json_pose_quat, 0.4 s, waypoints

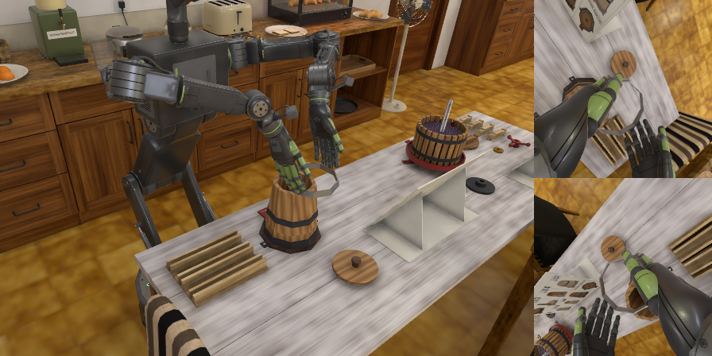R 543 53 1097, 14 91 -39, 35 -41 -84, 30, tips 56 104 74, 27 143 96, 5 154 102, -18 145 97, -40 123 85. L 540 82 1101, 27 -87 -41, -33 -48 81, 29, tips 55 -104 75, 27 -144 97, 4 -153 103, -18 -145 98, -40 -123 85. Base. Camera 1159 -753 1679, -58 60 -55, 70 71 4
{"right": {"position": [0.543, 0.053, 1.097], "rotation": [0.530, -0.826, -0.113, -0.156], "gripper": 0.030, "thumb": [0.056, 0.104, 0.074], "index": [0.027, 0.143, 0.096], "middle": [0.005, 0.154, 0.102], "ring": [-0.018, 0.145, 0.097], "little": [-0.040, 0.123, 0.085]}, "left": {"position": [0.540, 0.082, 1.101], "rotation": [0.504, 0.835, -0.071, 0.207], "gripper": 0.029, "thumb": [0.055, -0.104, 0.075], "index": [0.027, -0.144, 0.097], "middle": [0.004, -0.153, 0.103], "ring": [-0.018, -0.145, 0.098], "little": [-0.040, -0.123, 0.085]}, "base": [0.000, 0.000, 0.000]}

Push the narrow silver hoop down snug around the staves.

{"right": {"position": [0.538, 0.068, 1.102], "rotation": [0.563, -0.804, -0.114, -0.155], "gripper": 0.015, "index": [0.027, 0.144, 0.097], "middle": [-0.002, 0.134, 0.118], "ring": [-0.012, 0.129, 0.111], "little": [-0.040, 0.123, 0.086]}, "left": {"position": [0.536, 0.067, 1.104], "rotation": [0.538, 0.813, -0.075, 0.207], "gripper": 0.014, "index": [0.027, -0.143, 0.097], "middle": [0.003, -0.139, 0.115], "ring": [-0.017, -0.124, 0.115]}, "base": [-0.007, 0.002, 0.000]}
